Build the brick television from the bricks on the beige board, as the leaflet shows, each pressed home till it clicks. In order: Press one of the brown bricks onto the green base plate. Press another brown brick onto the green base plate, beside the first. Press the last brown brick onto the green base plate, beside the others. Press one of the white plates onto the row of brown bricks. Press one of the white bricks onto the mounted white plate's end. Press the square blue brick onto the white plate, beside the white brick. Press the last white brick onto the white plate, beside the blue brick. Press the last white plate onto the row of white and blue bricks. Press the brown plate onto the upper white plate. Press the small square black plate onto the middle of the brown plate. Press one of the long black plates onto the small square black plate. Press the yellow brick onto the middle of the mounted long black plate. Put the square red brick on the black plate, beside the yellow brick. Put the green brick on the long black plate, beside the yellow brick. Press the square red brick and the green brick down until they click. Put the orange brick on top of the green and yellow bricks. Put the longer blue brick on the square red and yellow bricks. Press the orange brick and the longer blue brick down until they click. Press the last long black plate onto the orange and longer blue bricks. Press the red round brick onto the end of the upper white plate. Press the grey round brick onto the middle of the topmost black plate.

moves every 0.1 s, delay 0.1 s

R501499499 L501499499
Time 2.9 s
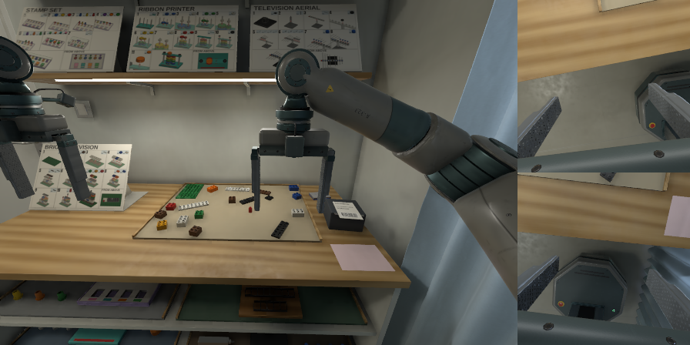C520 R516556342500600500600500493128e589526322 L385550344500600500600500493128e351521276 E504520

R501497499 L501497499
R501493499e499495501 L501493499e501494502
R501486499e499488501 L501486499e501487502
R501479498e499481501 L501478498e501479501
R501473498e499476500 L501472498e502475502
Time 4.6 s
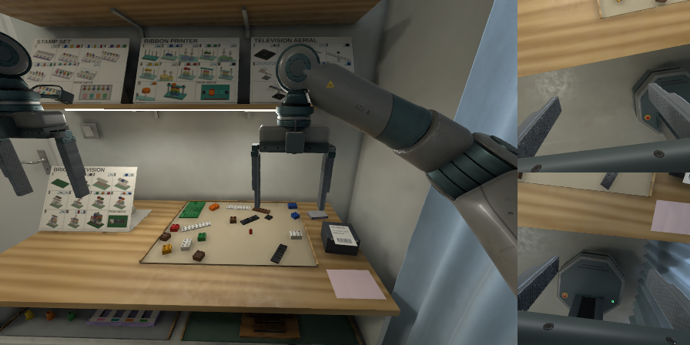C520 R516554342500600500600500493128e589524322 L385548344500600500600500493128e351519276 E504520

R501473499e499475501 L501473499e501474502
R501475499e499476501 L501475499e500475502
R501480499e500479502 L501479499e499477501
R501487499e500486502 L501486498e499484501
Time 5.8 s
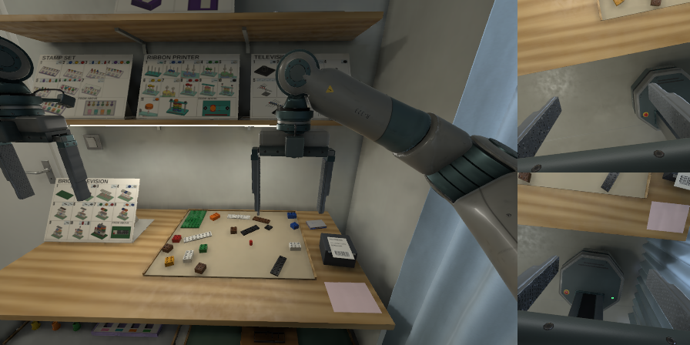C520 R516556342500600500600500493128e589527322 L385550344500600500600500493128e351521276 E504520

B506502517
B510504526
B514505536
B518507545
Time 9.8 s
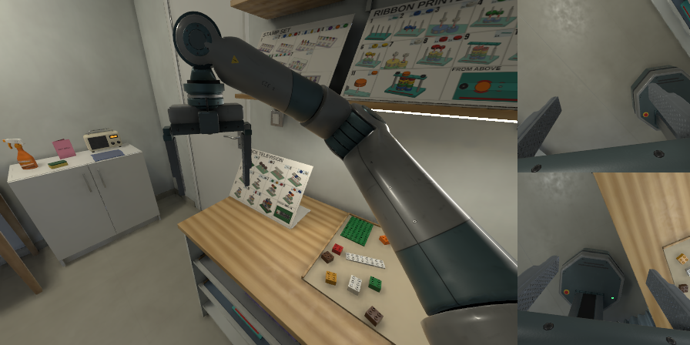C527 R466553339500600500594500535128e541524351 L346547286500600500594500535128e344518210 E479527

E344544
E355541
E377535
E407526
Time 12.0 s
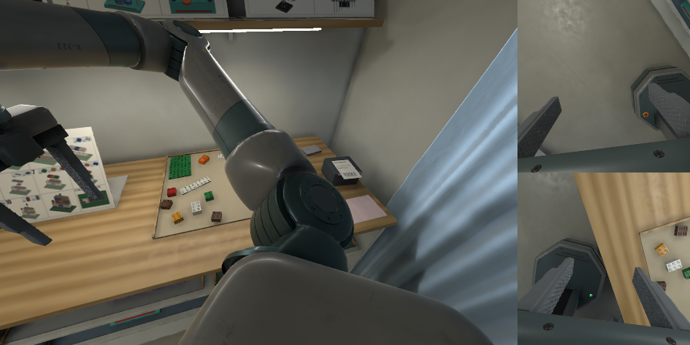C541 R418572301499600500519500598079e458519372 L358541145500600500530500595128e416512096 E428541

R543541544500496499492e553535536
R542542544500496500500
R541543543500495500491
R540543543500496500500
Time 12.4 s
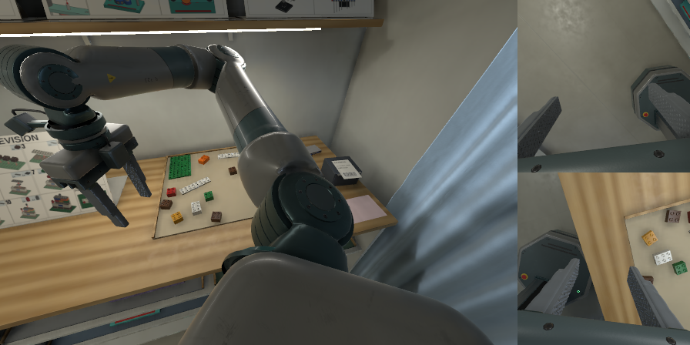C541 R434589319499600500513501599062e482535388 L358541145500600500530500595128e415512096 E428541

R540544542501496499492
R539545542501496499500
R539547541501496500492
R537548539500496500500
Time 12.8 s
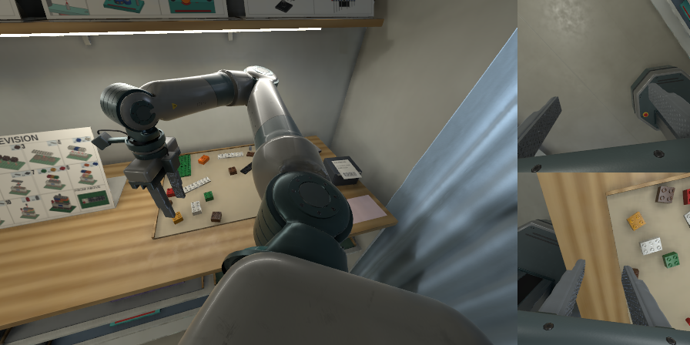C541 R447605333500600500508500600046e506547394 L357541145500600500530500595128e415512096 E428541

R536550537500496500500
R533553535500496500500
R530555531501497500500
R523549523501498500500
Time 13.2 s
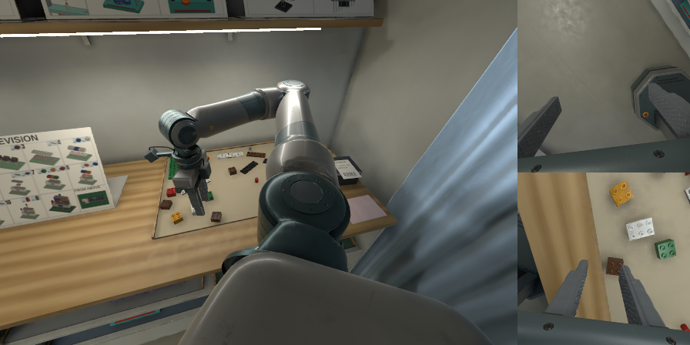C541 R458623346500600499504501600046e529554393 L357541145500600500530500595128e415512096 E428541

R514538514
R506522506
hold
hold
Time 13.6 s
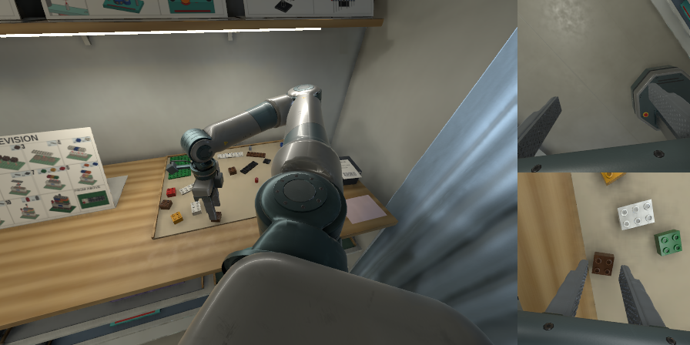C541 R462633349500600500503500600046e534556392 L357541145500600500530500595128e415512096 E428541

hold
hold
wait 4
R500508499
R500517499
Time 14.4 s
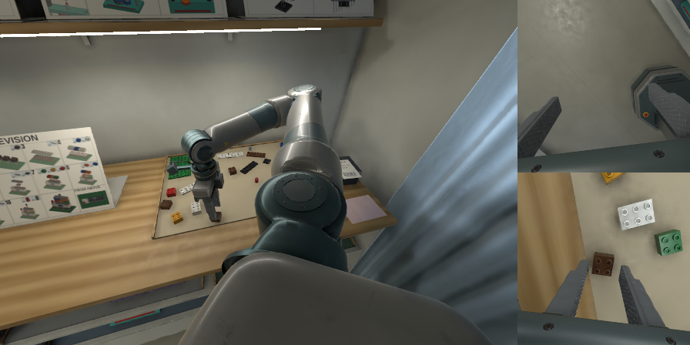C541 R462634349500600500503500600046e534556392 L357541145500600500530500595128e415512096 E428541

R500519499
R500514499
R500507500
R501503500500500501460
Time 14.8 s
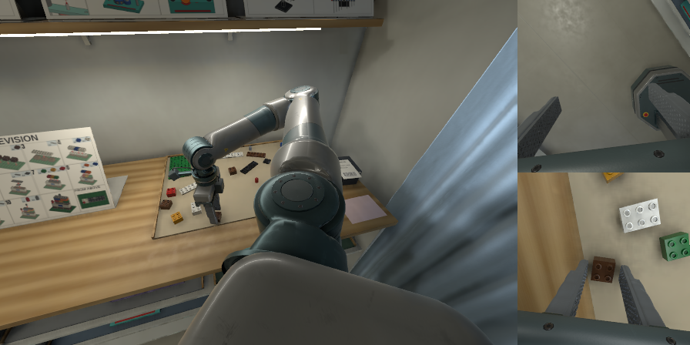C541 R461639349500600500503500600046e533557392 L357541145500600500530500595128e415512096 E428541

R501502500500500501460
R501502500500500500460
R501502499500500500490
R501501500500500500490
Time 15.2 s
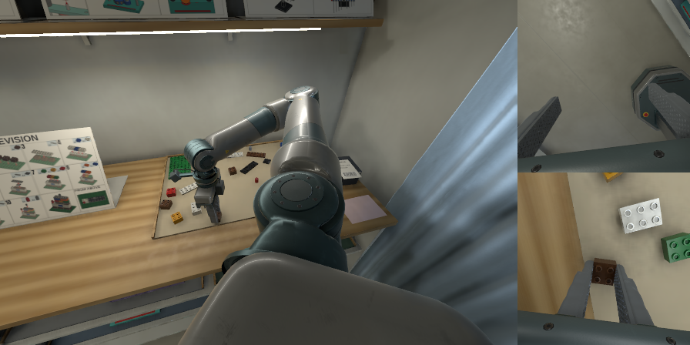C541 R461640349500600500503500600030e533557392 L357541145500600500530500595128e415512096 E428541

R501501500500500500490
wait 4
R499490502500501500500
R495478506500504500500
R482468522500513500500
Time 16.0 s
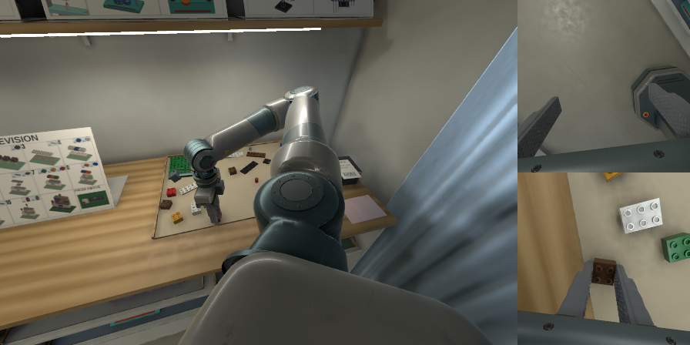C541 R461640349500600500503500600030e533557392 L357541145500600500530500595128e415512096 E428541

R469466537500523500500
R457472551500530500500e479494504
R452480557500534500500e471495505
R450488559501535500500e466495504 Le499499501
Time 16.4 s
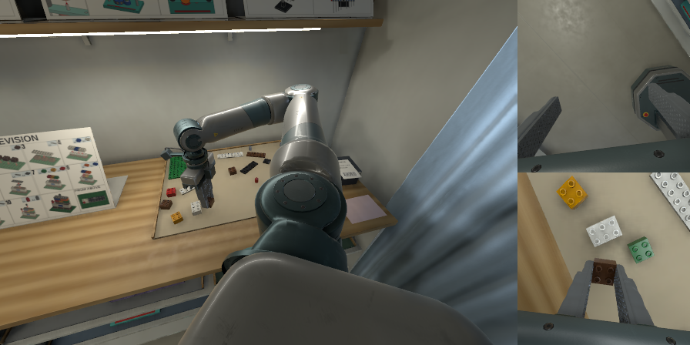C541 R452629360500600499525501597030e530556393 L357541145500600500530500595128e415512096 E428541

R450494560501536500500e463498505
R449498561502536501500e459499503
R449501561502536501500e456500501
R449505561502536501500e452500500
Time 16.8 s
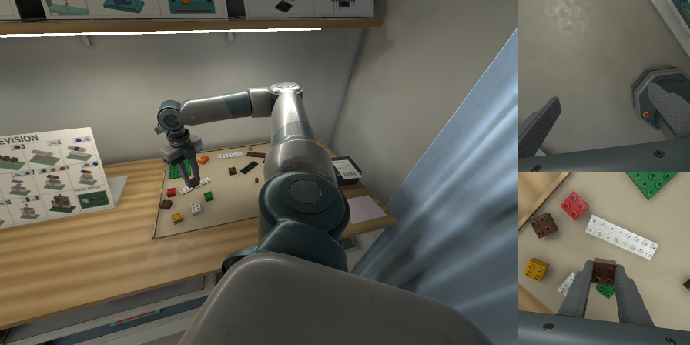C541 R432626383501600499567501574030e514554394 L357541145500600500530500595128e415512096 E428541

R451509559502535500500
R457512552502531500500
R465514542502525501500
R476515530502518501500
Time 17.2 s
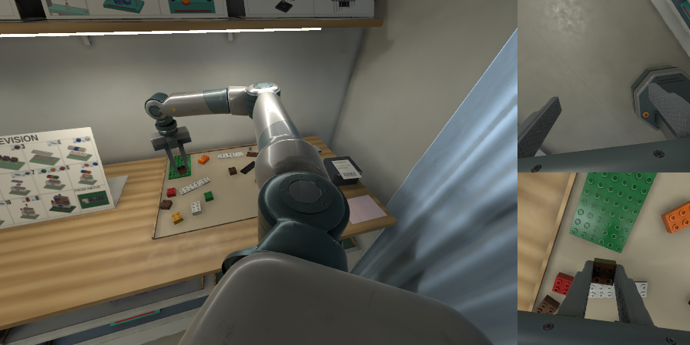C541 R417629401501600498589500545030e501555393 L357541145500600500530500595128e415512095 E428541

R484514520502512501500
R492512511
R497508505
R499504501
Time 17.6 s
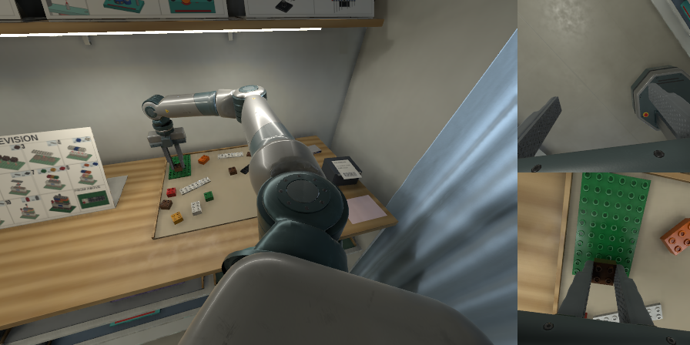C541 R410634409500600500596500529030e493557392 L358541145500600500530500595128e416512095 E428541

hold
R501500499500501500500
hold
hold
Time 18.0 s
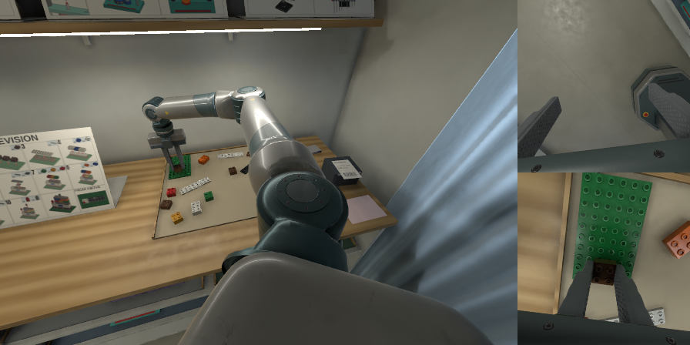C541 R410635409500600500596500528030e493557392 L358541145500600500530500595128e415512095 E428541

hold
R500503500500500501500
R500506501
R500508501
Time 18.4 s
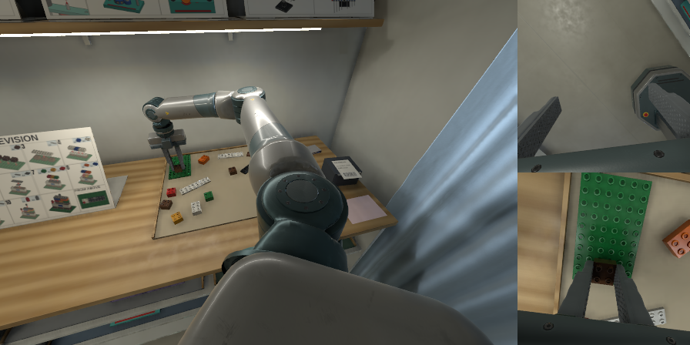C541 R410636410500600500596500528030e493557392 L358541145500600500530500595128e415512095 E428541

R501508500
R502509500
R503509500499499500500
R503510500
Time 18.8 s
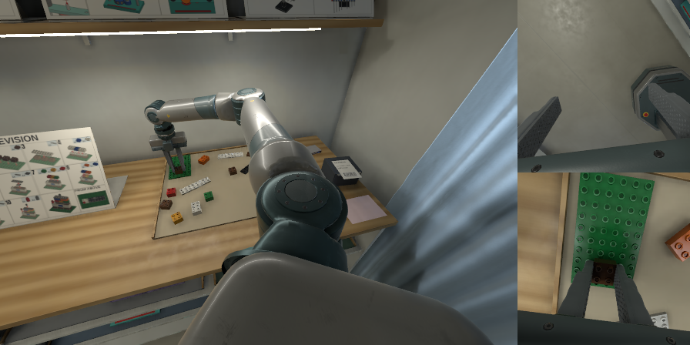C541 R410639410499600500596501528030e493559392 L357541145500600500530500595128e415512096 E428541

R503508500499500499500
hold
hold
hold
R502503500500500500500
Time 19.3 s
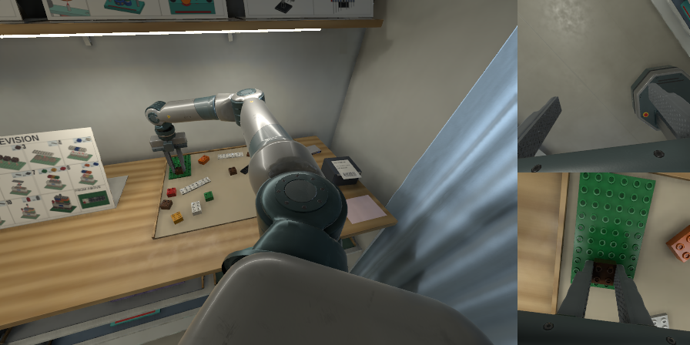C541 R409639410499600500596501528030e492559392 L357542145500600500530500595128e415512096 E428541

R501500500500500500515
R501499500500500500511
hold
hold
R501495499
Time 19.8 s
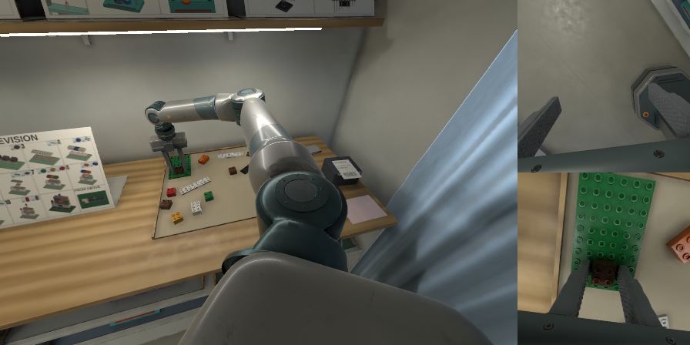C541 R410639410499600500596501528041e493559392 L357541145500600500530500595128e416512095 E428541

R501488499
R504479499
R519471500500499500500
R538469500500498500503
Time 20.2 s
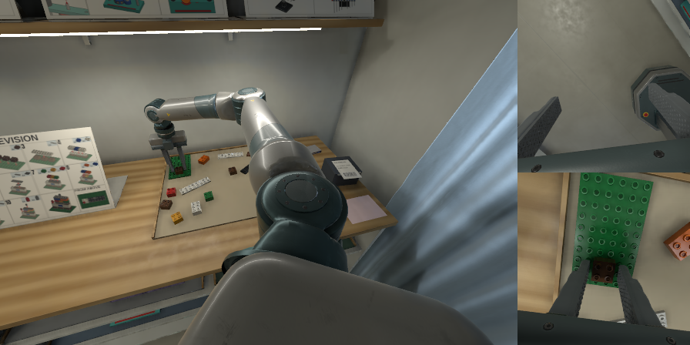C541 R410635410499600500596501528041e495557392 L358541145500600500530500595128e416512095 E428541

R555475501500497500500
R564484501500497499500
R567494501500496499500
R567499500499496499500
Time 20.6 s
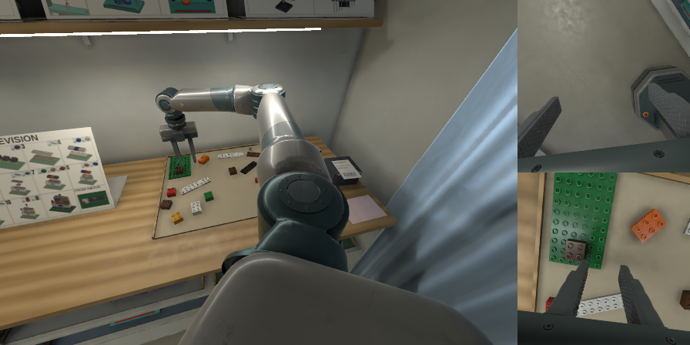C541 R428627410499600501595501531044e515555394 L358541145500600500530500595128e415512095 E428541

R567503500499496499500
R568505500499497499505
R567508501500497500500
R564511501500497500497
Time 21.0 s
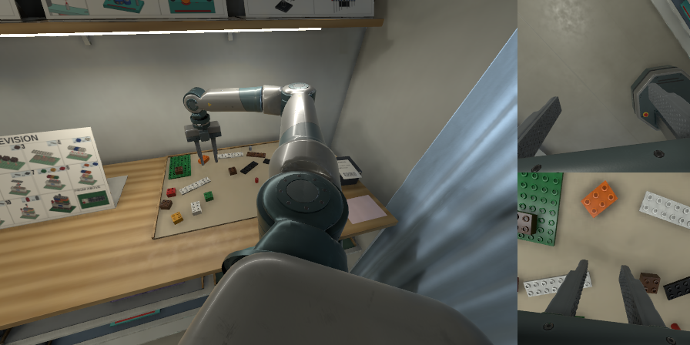C541 R451628411500600500593500536049e537555391 L357541145500600500530500595128e415512095 E428541

R552514500e543502487 Le499500501
R537514499499498499500
R519510499
hold
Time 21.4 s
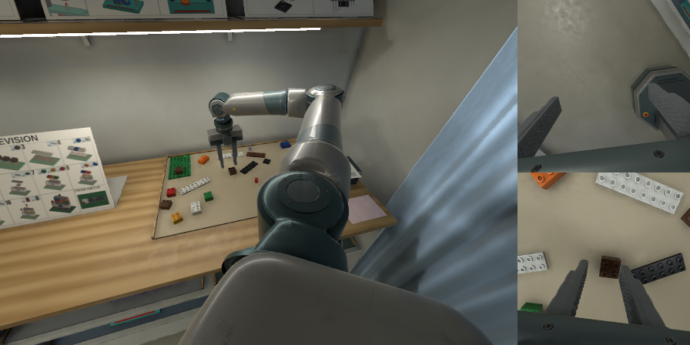C541 R468633411500600500592500538046e550555387 L357541145500600500530500595128e415512096 E428541

hold
hold
hold
hold
hold
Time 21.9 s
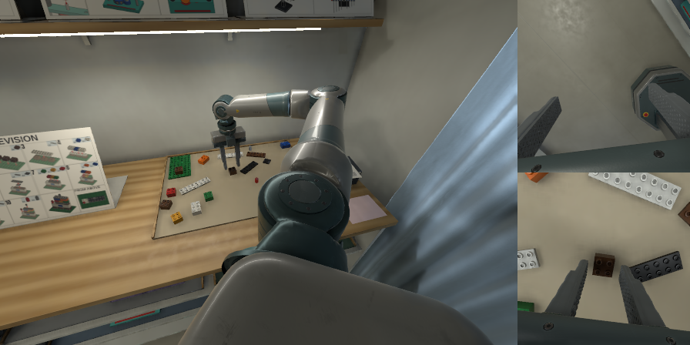C541 R469634411500600500592500539046e550555387 L357541145500600500530500595128e415512096 E428541

R501506499
R501512499
R502514499
R501511499
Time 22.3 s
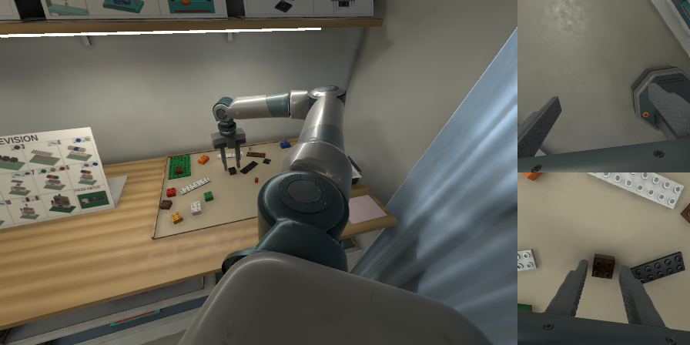C541 R469636411500600500592500539046e550555388 L357541145500600500530500595128e415512096 E428541

R501506499
R500503499500500501460
R500502499500500501460
R501502499500500500469
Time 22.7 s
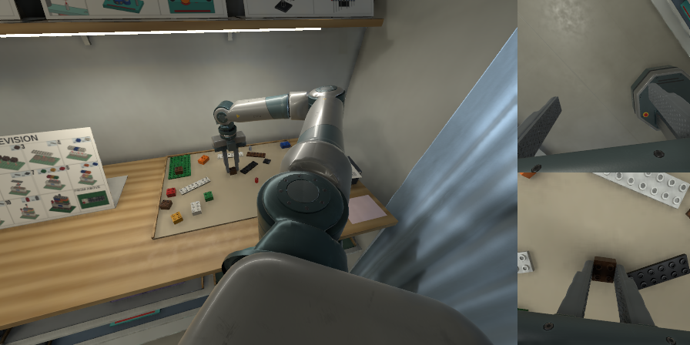C541 R469639411500600500592500539031e550555388 L357541145500600500530500595128e415512096 E428541

hold
hold
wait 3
R498491500
R491480501
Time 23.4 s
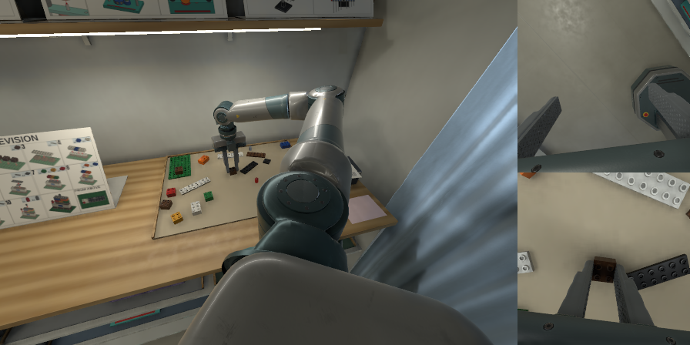C541 R469639411500600500592500539030e549555388 L357541145500600500530500595128e415512096 E428541

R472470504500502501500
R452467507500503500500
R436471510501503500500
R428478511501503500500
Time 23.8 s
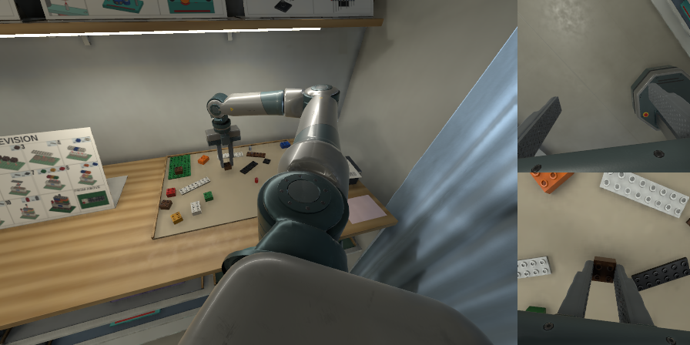C541 R458630413500600499593501537030e537555391 L357541145500600500530500595128e415512096 E428541

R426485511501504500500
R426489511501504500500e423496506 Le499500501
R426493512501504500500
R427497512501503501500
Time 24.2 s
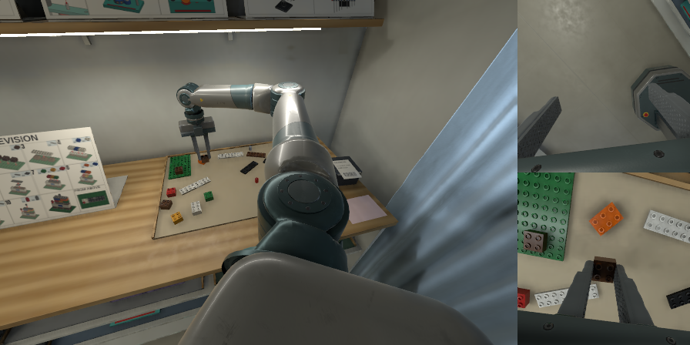C541 R433625417501600499595500532031e511554394 L357541145500600500530500595128e415512095 E428541

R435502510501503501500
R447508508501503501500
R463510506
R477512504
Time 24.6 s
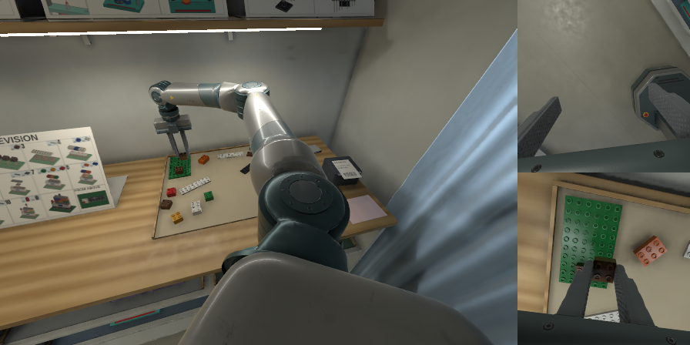C541 R413625420501600499596500529031e493554392 L357541145500600500530500595128e416512095 E428541

R489510503
R496507501
hold
R501501500
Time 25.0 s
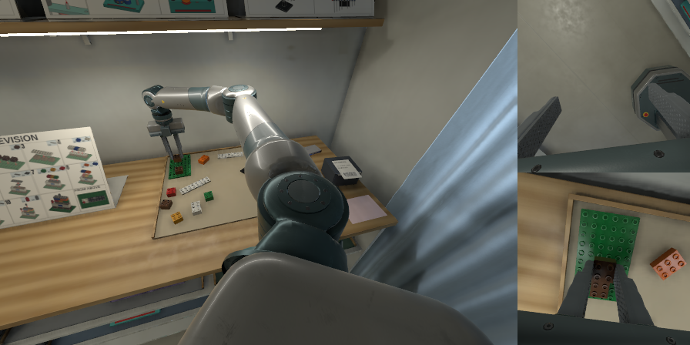C541 R406629421500600499596500528030e486556390 L358541145500600500530500595128e416512095 E428541

R501500500
hold
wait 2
R501506499
R501513499
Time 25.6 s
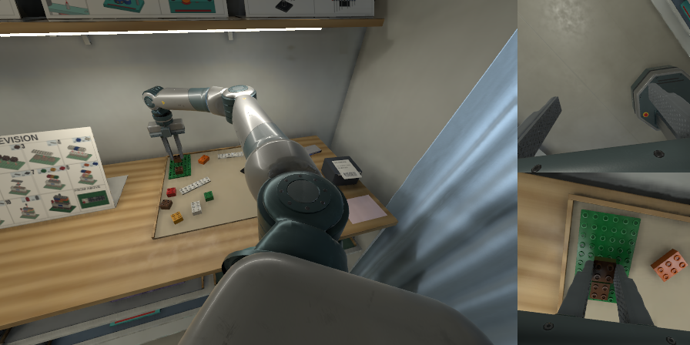C541 R406630421500600500596500528030e486556390 L358541145500600500530500595128e415512095 E428541

R501516499
R501514500500500501500
R501510500
R501508499
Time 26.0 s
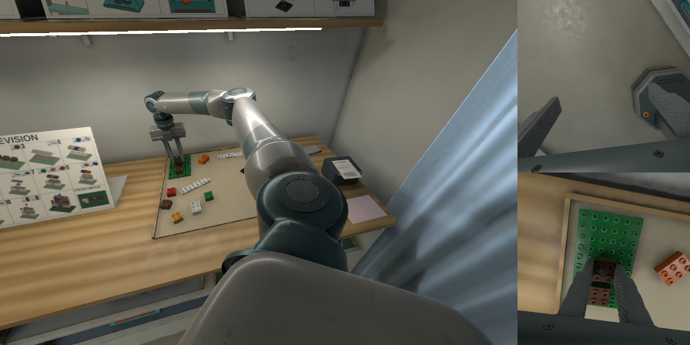C541 R406635421500600500596500528030e486558390 L358541145500600500530500595128e416512095 E428541

R502508499
R503510500500501499500
R503510500
hold
